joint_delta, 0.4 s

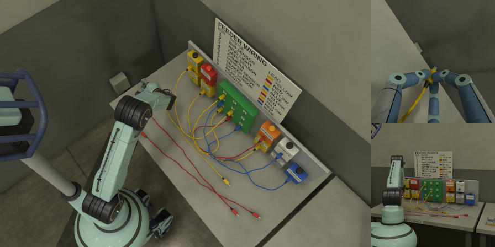R joints -14 43 99 -87 -50 96, 526 339 72, 17 85 -50, 90 8 44, 7, tips 0 -15 145, 5 3 142, -11 8 145. Torso joints 280. Base. Camera 96 -373 1343, 28 28 -92, 63 -78 -5

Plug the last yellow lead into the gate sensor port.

R509480496478498531493t500510495i494497497m511486491
